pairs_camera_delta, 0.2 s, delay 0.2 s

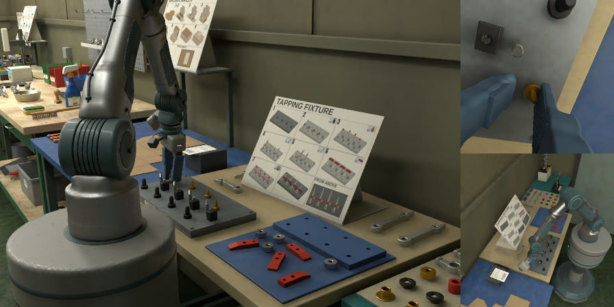R -188 70 1647, -5 92 39, -54 -36 76, 24. Base. Camera 560, -3 -96 -28

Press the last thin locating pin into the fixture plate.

position x=+0 y=-15 z=-3 rotation rx=-0.1 ry=+0.1 rz=-0.1 grip=+27 | base forward=+0 left=+0 turn_left=+0.0
